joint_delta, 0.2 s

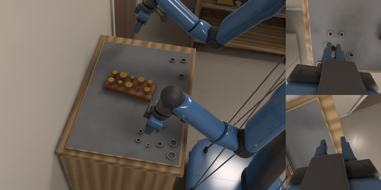R joints 16 25 97 3 -102 -6, 610 -358 114, 34 -5 -94, -16 -99 0, 40. L joints -4 4 124 1 -112 -5, 477 184 96, 28 -4 -96, -16 -99 -1, 13. Torso joints 697. Base. Camera 435 811 1070, 7 -62 -78, -99 -16 4

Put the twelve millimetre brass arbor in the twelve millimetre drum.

L431536481480493559495 B500500500
